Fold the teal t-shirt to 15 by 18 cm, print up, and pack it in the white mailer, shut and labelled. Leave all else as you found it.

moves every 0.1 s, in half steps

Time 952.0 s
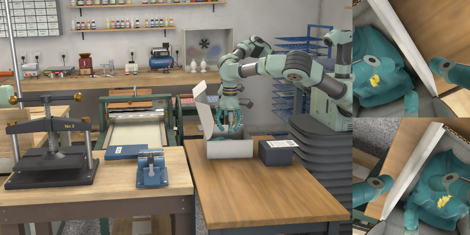C516 R554623696499600497501497400041t500470645i524514645m476514645e597549751 L549623637499600503499503400039t500530645i523487644m477487645e605552593

R499464532485494507500 L499466469514506506500t500489497i487507496m513508496
R501466537481492508500 L497466463516508506500t500504501i507496502m493496502
R500466540480492508500 L496468459519510507500
R498468542480490508500 L496468457521510508500t500507502i509495503
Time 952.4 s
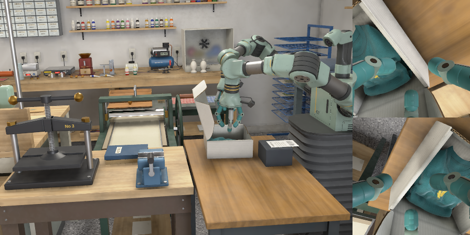C516 R553617702495599486506486401050t500467647i528516647m471517647e601549762 L548617631495599513494513401046t500532646i527485646m473485646e609552585

R498470540478490509500e527514563 L496472459524510510500
R497474539478490509500 L497474461524510510500
R494476535478490511500 L495478464523510508500
R495480531478490509500 L495480468523508508500
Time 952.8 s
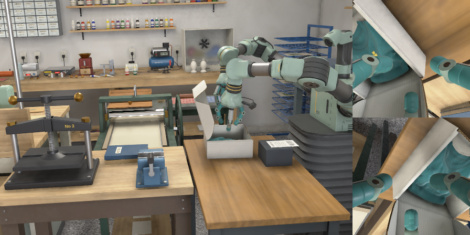C516 R552613708491596473513474404050t500467647i528516647m471517647e606552773 L547613625491596527487526404050t500533646i528484647m471484646e613555574

R491484526478492509500 L492484475523508508500
R487488521477492507500 L492486480523508508500
R482488518476492509500 L488488483525510507500
R478490517474490510500 L484488482527510506500
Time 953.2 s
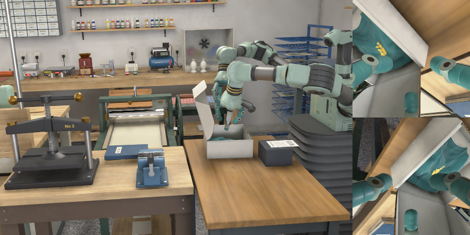C516 R549611711489590459519461410050t500467647i528516647m471517647e609557781 L545611622489590541480539410050t500533646i528484647m471484646e615559567

R474490518472490511500 L480490483528510508500
R470490519471490509500 L478490484528510508500
R466490519471490509500 L476492484530510510500
R465492517471490509500 L477492486530510508500
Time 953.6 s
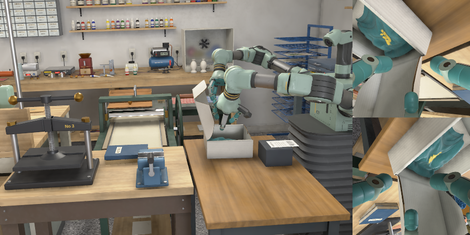C516 R543609714487581443527448419050t500467647i528516647m471517647e609565787 L541609620487581557473552419050t500533646i528484647m471484646e615566563

R465494515471490509500 L475492487530510508500
R464494513471490509500 L476492489530510508500
R466494512472490511500 L474494491528510508500
R467496510474492510500 L477496492525508507500
